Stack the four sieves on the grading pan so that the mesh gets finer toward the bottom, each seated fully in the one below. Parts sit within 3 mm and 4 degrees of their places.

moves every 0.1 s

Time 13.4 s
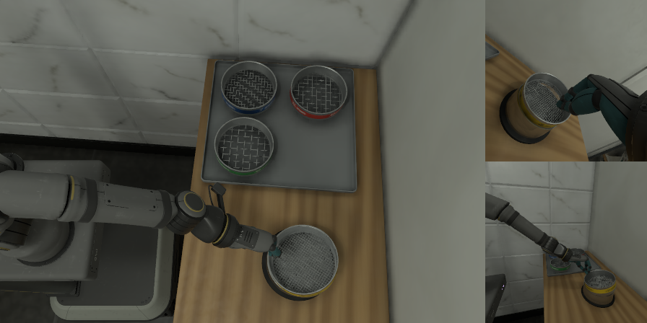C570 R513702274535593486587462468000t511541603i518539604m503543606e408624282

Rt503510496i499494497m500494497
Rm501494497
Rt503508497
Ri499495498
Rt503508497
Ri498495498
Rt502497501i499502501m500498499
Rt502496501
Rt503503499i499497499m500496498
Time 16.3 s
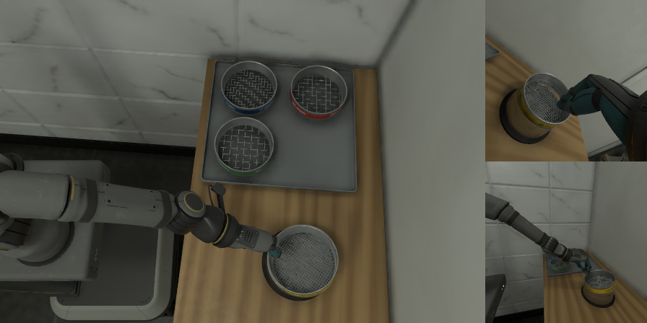C570 R513702274535593486587462468000t510541603i518539604m503543606e408624282

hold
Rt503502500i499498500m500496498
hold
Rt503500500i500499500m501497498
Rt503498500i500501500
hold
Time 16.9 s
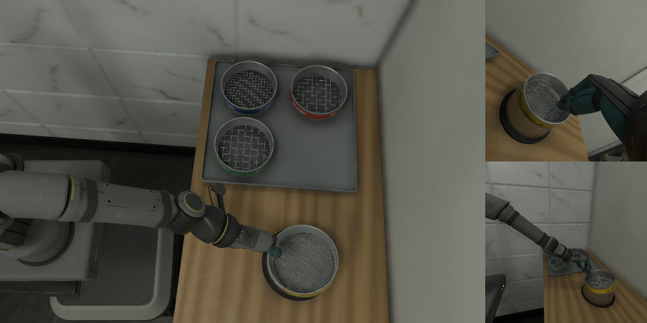C570 R513702274535593486587462468000t510541603i518539604m503543606e408624282

Rt503505498i499496498m500495497
Rt504514494i499491496m500492496
R501500499500499500500
R500502497497494499500t504505498i500498499m501498498
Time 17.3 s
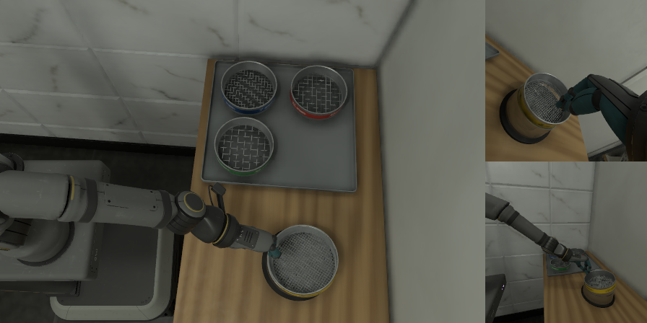C570 R513702274535593486587462469000t511543602i519537604m502542606e408624282

R499504493494487498500t502488502i499512502m500510500
R498506491492481497500t502477502i500522502m501519500
R497507491492477497500i500523502m499518500
R497507491492476496500t502479502i500517501m501513500
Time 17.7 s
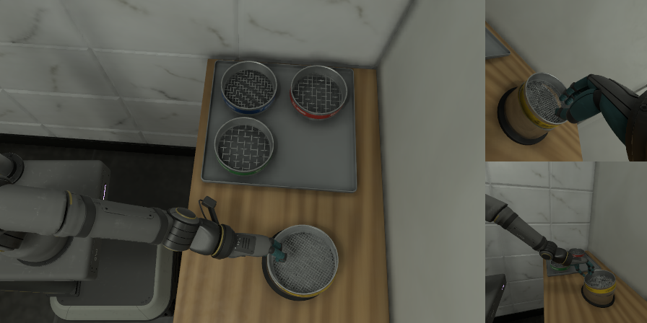C570 R512704271541590486590457490022t513524604i519558606m502560606e408624278

R497507492492476495500i499509500
R497507491492477494500t500494500
R496507492493478494500
R497506494495483496500e497509469
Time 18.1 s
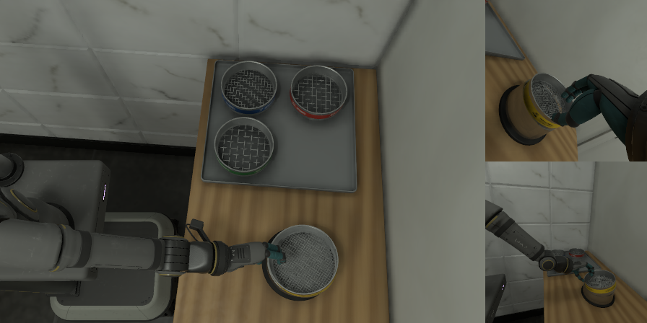C570 R511706269548587489587453513034t513516604i518563606m503563605e407626267

R498503497e497506479
hold
hold
hold
